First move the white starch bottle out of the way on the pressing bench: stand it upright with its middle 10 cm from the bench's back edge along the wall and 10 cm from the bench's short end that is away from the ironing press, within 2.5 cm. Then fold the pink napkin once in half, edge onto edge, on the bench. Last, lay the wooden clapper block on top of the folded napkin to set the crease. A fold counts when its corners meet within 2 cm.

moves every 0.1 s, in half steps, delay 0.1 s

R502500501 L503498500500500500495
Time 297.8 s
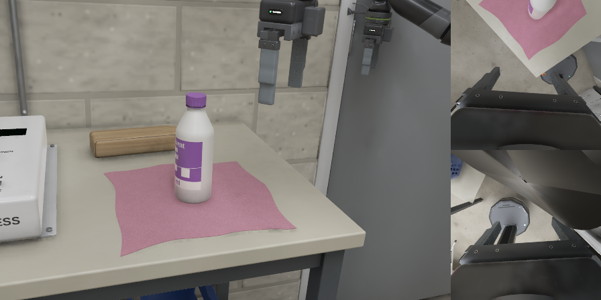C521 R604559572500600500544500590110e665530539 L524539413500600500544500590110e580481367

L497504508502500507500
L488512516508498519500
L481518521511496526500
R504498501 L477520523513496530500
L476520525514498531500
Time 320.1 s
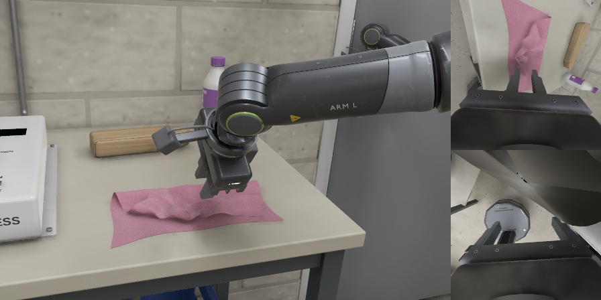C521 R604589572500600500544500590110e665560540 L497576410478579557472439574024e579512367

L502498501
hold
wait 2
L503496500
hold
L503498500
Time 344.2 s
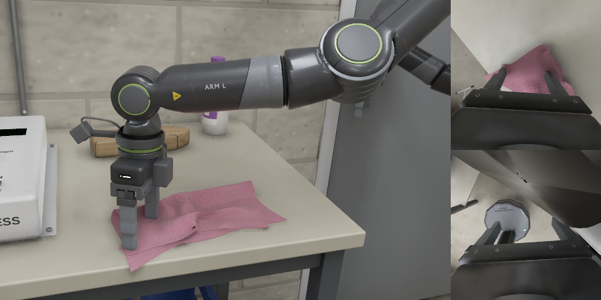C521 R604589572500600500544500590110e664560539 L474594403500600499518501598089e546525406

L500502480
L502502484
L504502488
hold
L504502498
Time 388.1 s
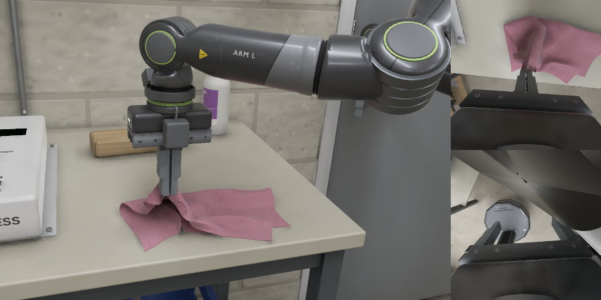C521 R604589572500600500544500590110e665560539 L484577404500600500593500536002e557522389

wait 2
L503498500
L505510486
L509524472
L509536472
L507540478
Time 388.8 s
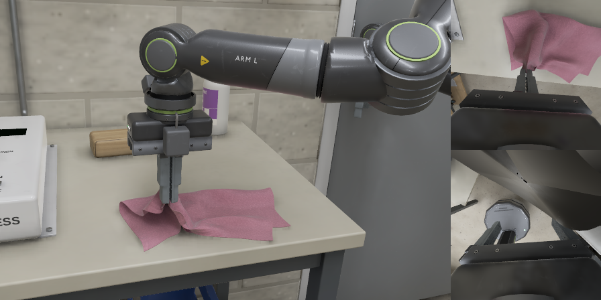C521 R604589572500600500544500590110e665560539 L485580401500600500593500536002e558522389

L500536483
L494526485
L491516486
L492510484
L490506483
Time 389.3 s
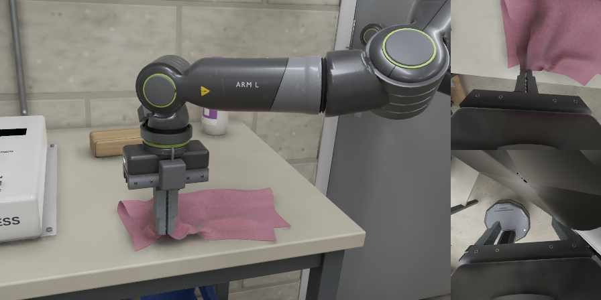C521 R604589572500600500544500590110e665560539 L484589396500600500593500536002e557524391

L489504484
L494502491
hold
hold
hold
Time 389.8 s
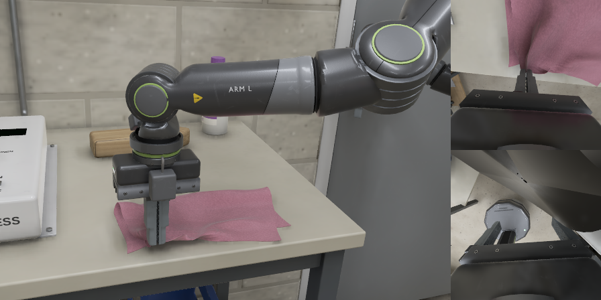C521 R604589572500600500544500590110e665560539 L482591392500600500593500536002e554523393

L502488507510500503500
L502478514522500507500
L501474516528500509500
L502476517532500511500
L500482517532500511500
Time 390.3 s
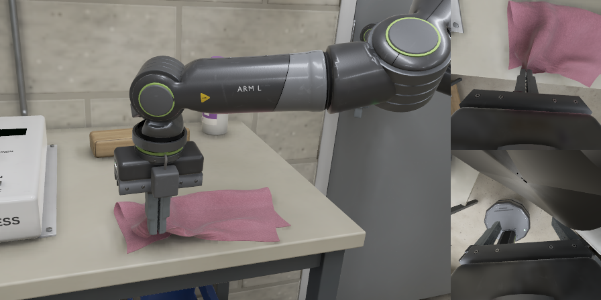C521 R604589572500600500544500590110e665560539 L481587395494598517593499536002e557521388

L501488516531500509500
L500492513531500509500
L502494511532500511500
L502494511532500511500
L501494508530500510500
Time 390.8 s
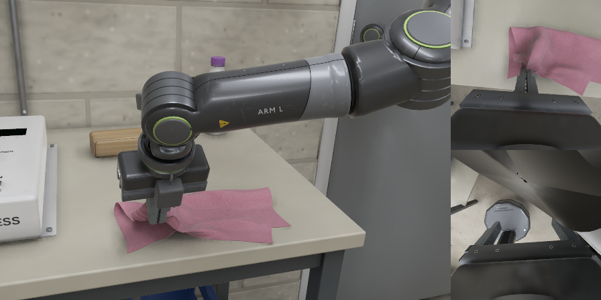C521 R604589572500600500544500590110e665560539 L481585399485588545593498536002e560519383

L501494508527500508500
L501494508522500507500
L502496507514500505500
hold
hold
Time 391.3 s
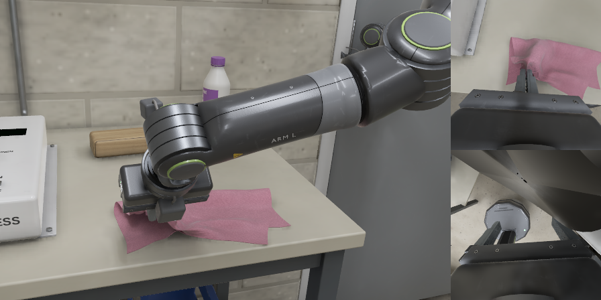C521 R604589572500600500544500590110e665560539 L480584400479576561594497535002e559519384

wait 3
L503496502
hold
hold
L504498501
hold
L504498501497500500500
L504508501490500497500
